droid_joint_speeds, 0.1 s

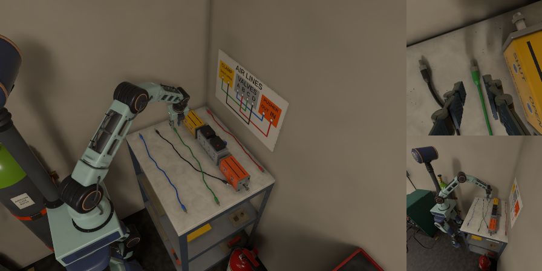R joints -27 49 3 79 22 43 -74, 556 378 935, 2 34 -94, 100 -5 0, 32. Torso joints 401. Base. Camera 132 -599 1947, 37 59 -72, 86 -51 2

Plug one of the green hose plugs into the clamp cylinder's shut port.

[-0.02, 0.21, 0.02, -0.14, -0.01, -0.07, 0.01, 0.77, -0.001, 0.000, 0.000, 0.00]
